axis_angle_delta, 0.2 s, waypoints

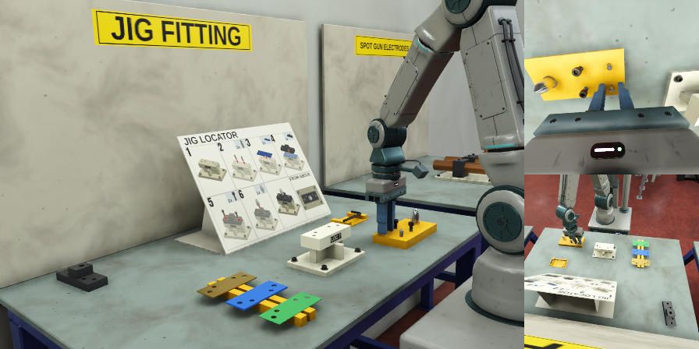R 383 -126 36, 0 0 -100, -1 100 0, 22. Camera -159 858 376, 68 -71 -18, -73 -69 -4

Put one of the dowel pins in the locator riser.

position: 0.0 0.0 0.1; gripper: 0.1
